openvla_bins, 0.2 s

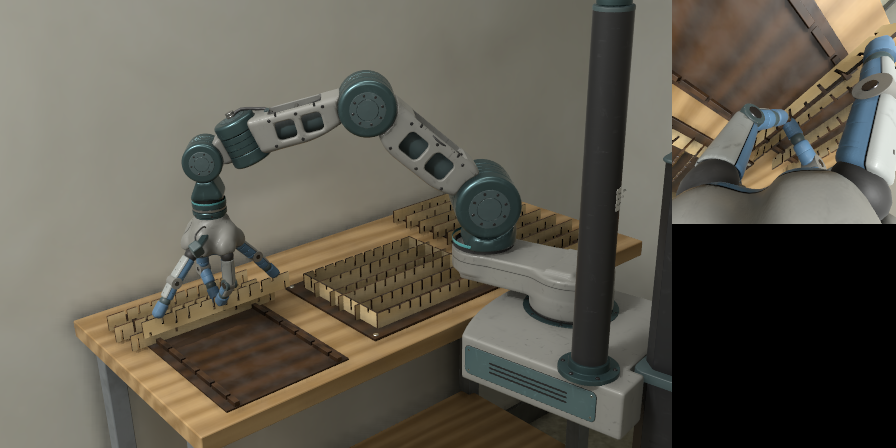R -211 130 1591, 4 93 37, -61 -27 75, 0, tips 0 -6 156, 118 0 143, 0 10 156, -119 0 143. Base. Camera 776, -4 -93 -37

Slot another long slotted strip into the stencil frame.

147 118 142 129 127 129 0 128 128 128 127 128 129 128 128 128 129 128 129 128 128 128
